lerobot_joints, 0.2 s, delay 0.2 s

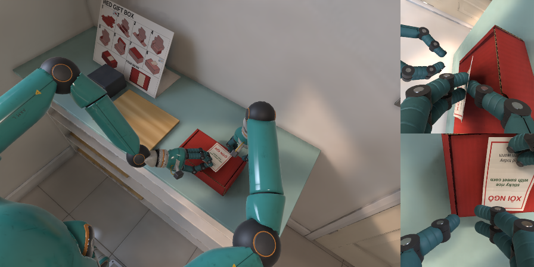R joints 100 49 -60 63 85 -95 -54, 638 -199 952, 5 5 -100, 1 100 5, 18, tips 0 -18 145, 12 17 146, -12 17 147. L joints 121 33 -121 107 163 46 -25, 556 -124 922, 64 -70 -31, -44 0 -90, 0, tips 0 7 145, 12 -5 146, -12 -8 147. Torso joints 432. Base. Camera 214 -292 1645, 48 30 -82, 60 -80 7
{"right_j1.pos": 100.0, "right_j2.pos": 48.6, "right_j3.pos": -60.3, "right_j4.pos": 62.8, "right_j5.pos": 85.4, "right_j6.pos": -94.9, "right_j7.pos": -53.9, "right_grip.pos": 14, "right_thumb_x.pos": 0.0, "right_thumb_y.pos": -18.0, "right_thumb_z.pos": 145.2, "right_index_x.pos": 11.5, "right_index_y.pos": 16.9, "right_index_z.pos": 146.5, "right_middle_x.pos": -11.5, "right_middle_y.pos": 16.8, "right_middle_z.pos": 146.6, "left_j1.pos": 121.1, "left_j2.pos": 33.4, "left_j3.pos": -120.5, "left_j4.pos": 106.8, "left_j5.pos": 162.6, "left_j6.pos": 46.0, "left_j7.pos": -25.1, "left_grip.pos": 0, "left_thumb_x.pos": 0.0, "left_thumb_y.pos": 6.6, "left_thumb_z.pos": 145.1, "left_index_x.pos": 11.5, "left_index_y.pos": -5.3, "left_index_z.pos": 145.5, "left_middle_x.pos": -11.5, "left_middle_y.pos": -8.4, "left_middle_z.pos": 146.7, "t1.pos": 431.6, "forward.pos": 0.0, "left.pos": 0.0, "turn_left.pos": 0.0}

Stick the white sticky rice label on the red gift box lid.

{"right_j1.pos": 100.0, "right_j2.pos": 45.0, "right_j3.pos": -61.0, "right_j4.pos": 62.8, "right_j5.pos": 84.6, "right_j6.pos": -93.9, "right_j7.pos": -50.6, "right_grip.pos": 14, "right_thumb_x.pos": 0.0, "right_thumb_y.pos": -18.2, "right_thumb_z.pos": 145.2, "right_index_x.pos": 11.5, "right_index_y.pos": 17.2, "right_index_z.pos": 146.6, "right_middle_x.pos": -11.5, "right_middle_y.pos": 16.6, "right_middle_z.pos": 146.7, "left_j1.pos": 134.2, "left_j2.pos": 19.7, "left_j3.pos": -137.9, "left_j4.pos": 105.8, "left_j5.pos": 163.5, "left_j6.pos": 53.8, "left_j7.pos": -1.2, "left_grip.pos": 0, "left_thumb_x.pos": 0.0, "left_thumb_y.pos": -0.2, "left_thumb_z.pos": 142.1, "left_index_x.pos": 11.5, "left_index_y.pos": 2.1, "left_index_z.pos": 142.1, "left_middle_x.pos": -11.5, "left_middle_y.pos": -3.7, "left_middle_z.pos": 145.0, "t1.pos": 433.0, "forward.pos": 0.0, "left.pos": 0.0, "turn_left.pos": 0.0}
